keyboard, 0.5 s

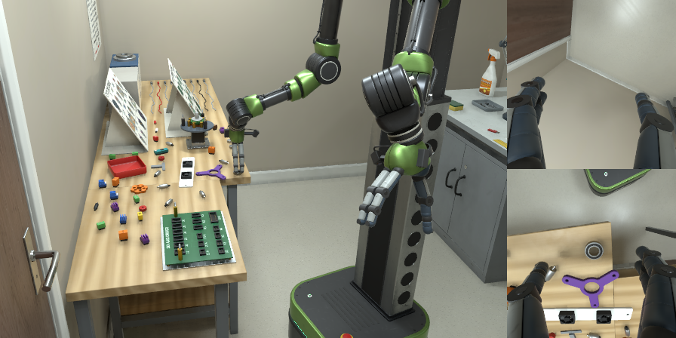R -59 802 1738, 0 100 0, 15 0 -99, 126, tips 0 -74 145, 12 71 147, -12 72 147. L 264 470 763, -15 88 -45, 87 33 35, 126, tips 0 75 145, 12 -74 147, -12 -74 147. Base. Camera 1654, 0 43 90, 100 -1 0

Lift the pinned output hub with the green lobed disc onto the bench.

R> a4 r9 w7 q1 x24 thumb 0 15 0 index 0 -17 0 middle 0 -17 0
